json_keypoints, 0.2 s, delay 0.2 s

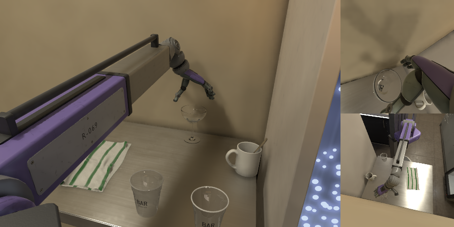R 571 -656 184, 0 1 -100, -17 -99 -1, 93, tips 15 -25 115, 21 119 110, 4 121 114, -12 121 110, -29 115 88. Camera -254 -112 526, 81 -44 -38, -47 -88 2
{"arm": {"points": [571.6, -656.9, 304.0, 580.8, -600.3, 184.4, 561.5, -711.8, 183.6], "thumb": [15.2, -24.8, 115.0], "index": [21.1, 119.0, 109.5], "middle": [4.2, 120.5, 113.8], "ring": [-12.3, 120.5, 110.1], "little": [-28.8, 114.7, 87.9]}}

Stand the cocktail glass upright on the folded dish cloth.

{"arm": {"points": [570.4, -663.2, 300.8, 579.6, -607.0, 181.0, 560.3, -718.4, 180.6], "thumb": [15.2, -25.5, 114.6], "index": [21.1, 118.8, 109.9], "ring": [-12.4, 121.3, 109.4]}}
